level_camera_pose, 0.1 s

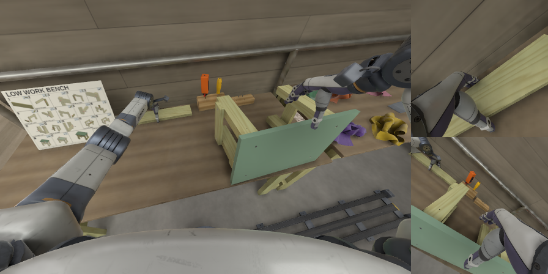R 290 282 319, 0 100 0, -26 0 97, 96, tips 15 -12 123, 21 104 125, 4 106 125, -13 107 122, -28 105 102. L -309 610 661, 0 100 0, 24 0 -97, 96, tips 15 12 123, 21 -106 124, 4 -106 125, -13 -107 121, -28 -105 102. Base. Head 0 52. Camera 629, 0 79 62, 100 0 0
R572570330500600500474500597096t500500500i500500500m500500500r500500500l500500500 L423653415500600500524500403096t500500500i500500500m500500500r500500500l500500500 B500500500 E500500

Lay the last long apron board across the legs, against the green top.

Ri500501500r500499500l500500501 Lt500499500l500501500 E499500
